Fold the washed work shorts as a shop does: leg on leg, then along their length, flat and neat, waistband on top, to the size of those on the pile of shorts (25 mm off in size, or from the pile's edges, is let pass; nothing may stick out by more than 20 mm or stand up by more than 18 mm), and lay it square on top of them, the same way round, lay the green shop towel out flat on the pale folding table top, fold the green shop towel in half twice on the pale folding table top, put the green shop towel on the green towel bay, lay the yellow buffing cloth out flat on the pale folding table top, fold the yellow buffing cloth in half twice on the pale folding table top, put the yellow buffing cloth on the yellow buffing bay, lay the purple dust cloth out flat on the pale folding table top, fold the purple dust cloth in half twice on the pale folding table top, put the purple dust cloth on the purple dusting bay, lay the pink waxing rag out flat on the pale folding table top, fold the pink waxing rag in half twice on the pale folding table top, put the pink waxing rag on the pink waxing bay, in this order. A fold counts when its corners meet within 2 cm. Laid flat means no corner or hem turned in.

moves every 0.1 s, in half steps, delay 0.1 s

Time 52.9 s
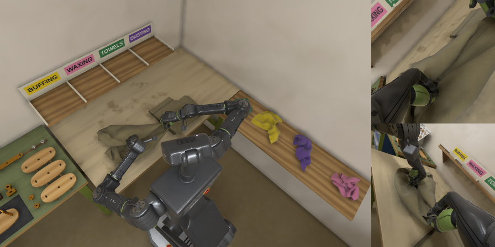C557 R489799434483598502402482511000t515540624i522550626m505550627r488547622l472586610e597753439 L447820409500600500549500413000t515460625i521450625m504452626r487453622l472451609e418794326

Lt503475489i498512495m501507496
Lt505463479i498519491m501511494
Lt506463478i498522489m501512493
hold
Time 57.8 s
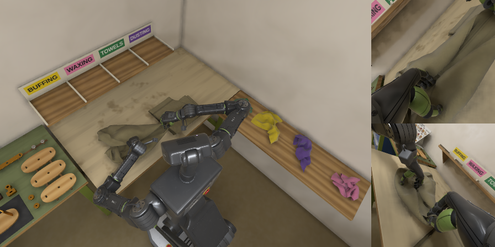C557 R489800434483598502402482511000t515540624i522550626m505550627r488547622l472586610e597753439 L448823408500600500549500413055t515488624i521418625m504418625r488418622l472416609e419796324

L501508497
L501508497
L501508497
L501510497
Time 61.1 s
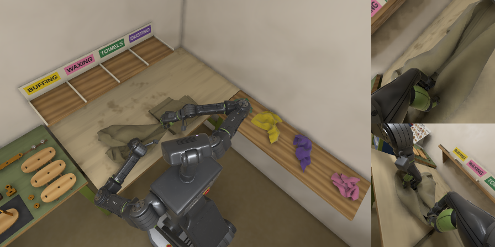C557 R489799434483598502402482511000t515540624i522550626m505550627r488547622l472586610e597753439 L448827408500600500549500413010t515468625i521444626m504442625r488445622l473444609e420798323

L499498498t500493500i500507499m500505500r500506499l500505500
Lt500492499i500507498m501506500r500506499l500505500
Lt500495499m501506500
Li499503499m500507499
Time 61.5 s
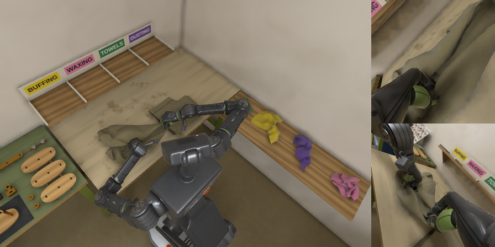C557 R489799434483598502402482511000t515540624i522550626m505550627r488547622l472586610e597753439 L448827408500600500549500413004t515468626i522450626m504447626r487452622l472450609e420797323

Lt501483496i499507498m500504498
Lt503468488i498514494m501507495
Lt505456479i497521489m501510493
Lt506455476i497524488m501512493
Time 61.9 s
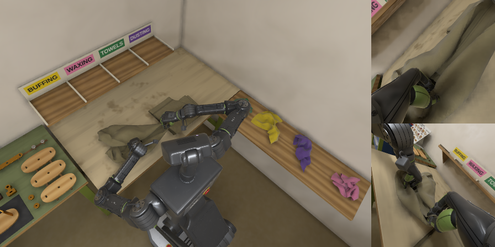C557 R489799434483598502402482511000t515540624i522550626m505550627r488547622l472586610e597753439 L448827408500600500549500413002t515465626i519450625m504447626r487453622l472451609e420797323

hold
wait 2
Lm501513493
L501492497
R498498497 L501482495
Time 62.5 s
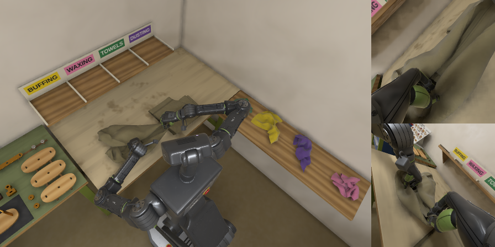C557 R489799434483598502402482511000t515540624i522550626m505550627r488547622l472586610e597753439 L448827408500600500549500413001t516465625i522450625m506447626r488453621l472451609e420798323

R495498496 L500470493
R494496497 L502460492
R493496500 L503452489
R492496502 L505446485
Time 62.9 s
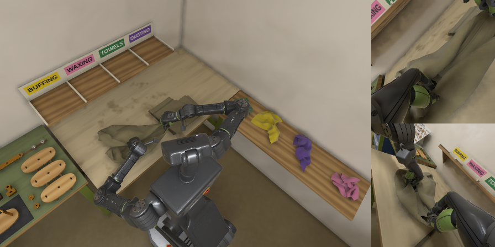C557 R488799434483598502402482511000t515540624i522550626m505550627r488547622l472586610e596754440 L449822407500600500549500413001t516464625i522451625m509447626r488453622l472451609e419796324

R491494505 L508442482500502500500
R490492506 L508446479498504501500
R488492507 L509446476498506501500
R487490510 L513448474500506500500
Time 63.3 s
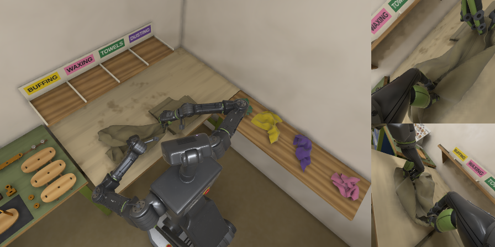C557 R486799435483598502402483511000t515540624i522550626m505550627r488547622l472586610e594755441 L450811404500600500548500412000t515464625i522451625m509447626r488453622l472451609e417792326

R487488513 L516448472500506500500
R484488512 L519452473500508500500e488470514
R482490513 L524458474500510500500e479460512
R479490515 L530464476498516501500e478456510
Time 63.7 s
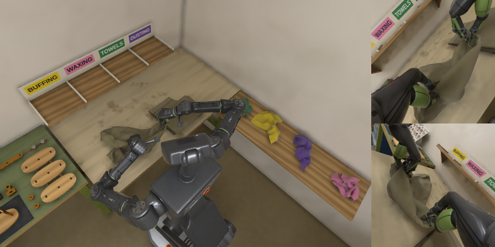C557 R483797438483598502402483511000t515540624i522550626m505550627r488547622l472586610e591756443 L453800399500600500543500410000t516464625i522451625m509447626r488453622l472451609e415788329

R474488515 L534470475497518499500e483456510
R469488514 L536474474499516498500e483458510
R469490511 L532480476500514500500e486464508
R476494510 L526486478500512500500e490474506
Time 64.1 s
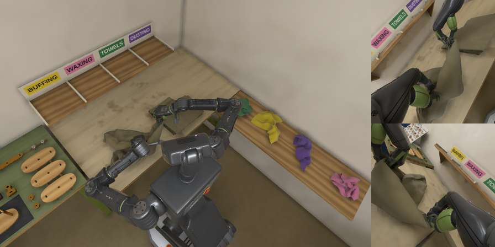C557 R478795442483598502402482511000t515540624i522550626m505550627r488547622l472586610e585758445 L460794394500600500533500405000t516464625i522451625m509447626r488453621l472451609e411779331

R483494507 L519488484
L508496490
L502496496500502500500
hold
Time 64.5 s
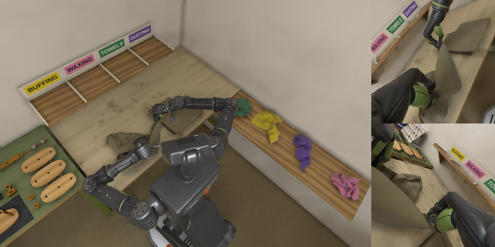C557 R474795444483598502402483511000t515540624i522550626m505550627r488547622l472586610e581760447 L464792391500600500528500404000t516464625i522451625m509447626r488453621l472451609e410775332

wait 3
R500498496
hold
R500496496
hold
hold
R501498497
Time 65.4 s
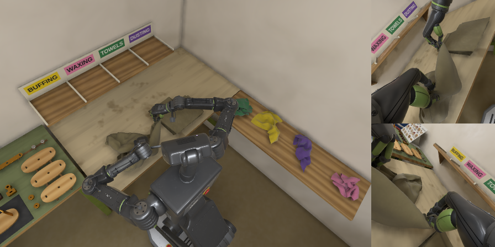C557 R474795444483598502402482511000t515540624i522550626m505550627r488547622l472586610e581760447 L464792391499600500527500404000t516464625i522451625m509447626r488453621l472451609e410775332

R501500497
R502506496 L502504496499500498500e495492496
R505516497 L504514495e493490492
R505532497 L505528492497502499500e491492489
R506542499 L507540489495504499500
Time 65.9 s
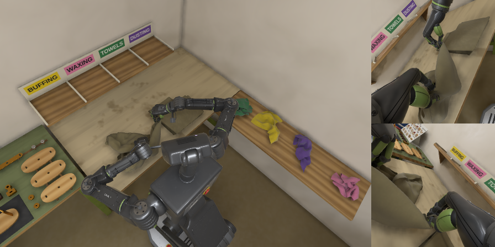C557 R474797444483598502402483511000t515540624i522550626m505550627r488547622l472586610e582760446 L464794391500600499527499404000t516464625i522451625m509447626r488453621l472451609e409774331

R507548500 L507544489494502497500
R508548498 L504544491495502499500
R506548494 L505544492495502499500
R504544495 L506544494496502498500
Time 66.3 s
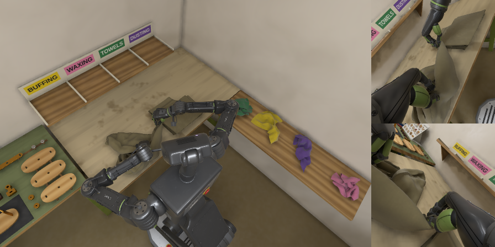C557 R476808443483598502402482511000t515540624i522550626m505550627r488547622l472586610e584763445 L466805389501600494525494403000t516464625i522451625m509447626r488453621l472451609e410779328

R503534498 L506536494496502498500
R503520498 L503524494497502499500
R502508499 L502512496
hold
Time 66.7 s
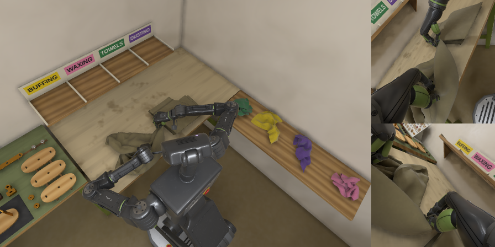C557 R477815443483598502402483511000t515540624i522550626m505550627r488547622l472586610e584765444 L467812388502600491524491403000t516464625i522451625m509447626r488453621l472451609e410782326

hold
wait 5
Rt504531484i497482491m500490493r499503500l500499500
Rt502509495i499501499m499508499r499515502
Rt500482501i500523501m499525499r498529501l500499500
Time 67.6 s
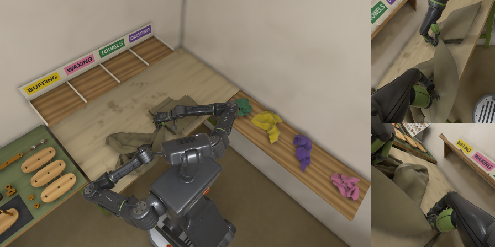C557 R477815443483598502402482511000t515540623i522551626m504551627r487549622l472585610e584765444 L467812388502600491524491403000t516464625i522451625m509447626r488453621l472451609e410782326

Rt500471501i500525500m500525499r500529500
Rt500468501i499522499r499521499
Rt500483500i499514498m500511499r501508499
Rt500496500i499506499r501503499
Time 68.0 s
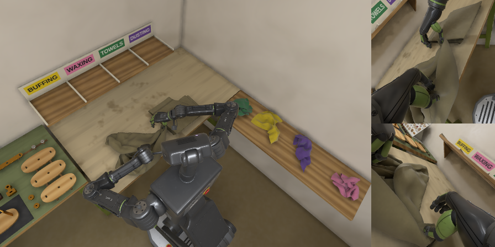C557 R477815444483598502402482511049t516513624i521577626m504576626r486580623l472584610e584765444 L467812388502600491524491403000t516464625i522451625m509447626r488453621l472451609e410782326

hold
hold
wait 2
R499482498499498498500
R499464498500498496500
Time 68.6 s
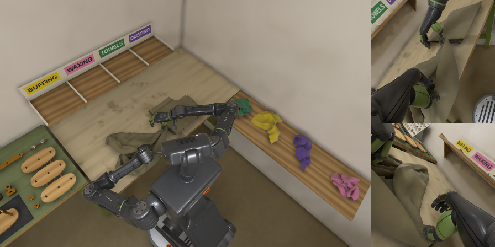C557 R477815444483598502402482511054t516512624i521581625m504581625r487582622l472584610e584765444 L467812388502600491524491403000t516464625i522451625m509447626r488453621l472451609e410782326

R496450498500498493500
R491442496499496491500
R486438496499496491500
R483438498499494491500
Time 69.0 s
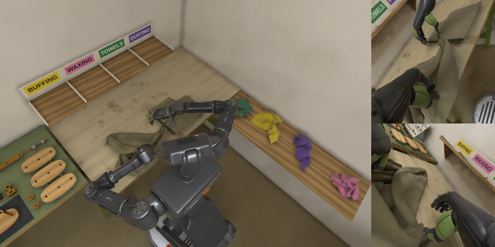C557 R476806444487599501401487509054t516512624i521581625m504581625r487582622l472584610e582763446 L467812388502600491524491403000t516464625i522451625m509447626r488453621l472451609e410782326

R477444497499490491500
R470450492500486493500
R460456487501484495500
R449458484501484495500e431490517
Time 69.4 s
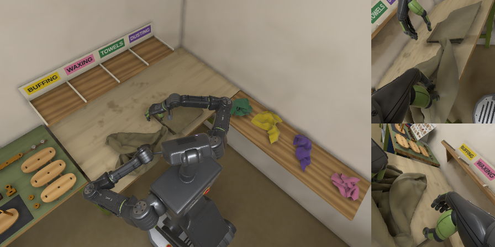C557 R471794443493600500400493502054t516512624i521581625m504581625r487582622l472584610e573761449 L467812388502600491524491403000t516464625i522451625m509447626r488453621l472451609e410782326

R438462481500484496500
R434466478500486496500
R431474478501486495500
R436482482502488496500
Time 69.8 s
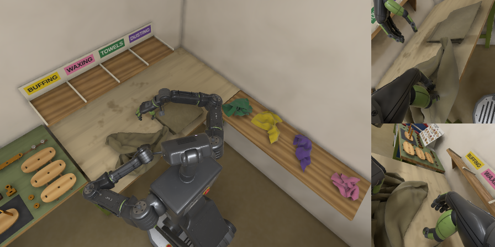C557 R459787440497600500401497490054t516512624i521581625m504581625r487582622l472584610e556759453 L467812388502600491524491403000t516464625i522451625m509447626r488453621l472451609e411782326

R447488485501490497500
R458492488499492498500 L501498497
R476496491
hold
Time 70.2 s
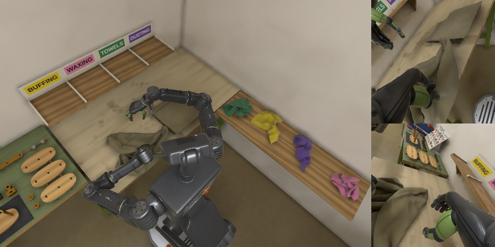C557 R446784437500600499402500482054t516512624i521581625m504581625r487582622l472584610e540758452 L467812388502600491524491403000t516464625i522451625m509447626r488453621l472451609e411782326

hold
hold
hold
R501498497502494499500 L500498496503504501500
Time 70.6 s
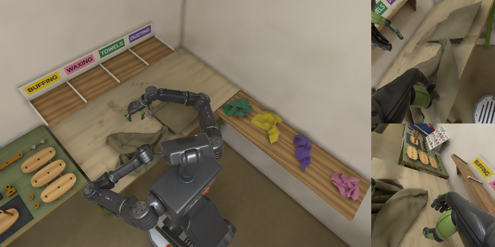C557 R446784437500600500402500482054t516512624i521581625m504581625r487582622l472584610e541758452 L467812388502600491524491403000t516464625i522451625m509447626r488453621l472451609e411782326

R501498495502488499500 L500498493504506500500
R501498490501482502500 L499500491509508499500e488496479
R501500486501476502500 L497498490512510500500
R500504484500474500500 L496496489512512500500
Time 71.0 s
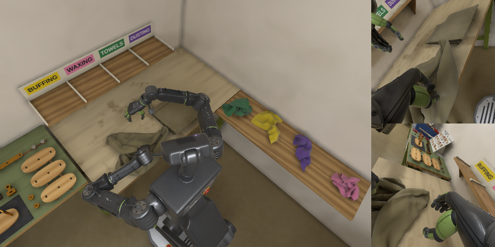C557 R446784436499600501404500472054t516512624i521581625m504581625r487582622l472584610e540759452 L467812387502600496519496402000t516464625i522451625m509447626r488453621l472451609e408781322

R502506483500472500500 L497496488512514500500
R502508483500470500500 L496498489513514502500
R502506483500470500500 L497498490513514502500
R502506483500470500500e485500497 L499496491514514501500
